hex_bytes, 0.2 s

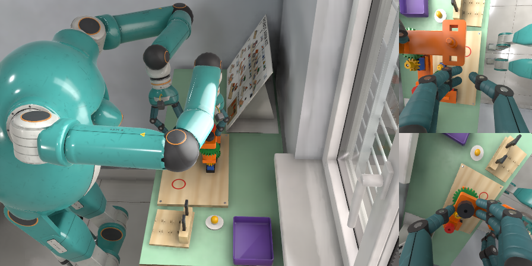R 5 890 1044, 0 100 0, -90 0 -44, 38, tips 0 -29 145, 12 27 146, -12 27 146. L -114 921 1107, 11 97 -22, -99 13 5, 12, tips 0 15 145, 12 -14 147, -12 -14 147. Base. Camera 1114, -2 65 76, 100 3 0

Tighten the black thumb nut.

7F98007F98027F72DBB18800800800800800800800800800800800800800800800E79800800800800800800800800800800800800
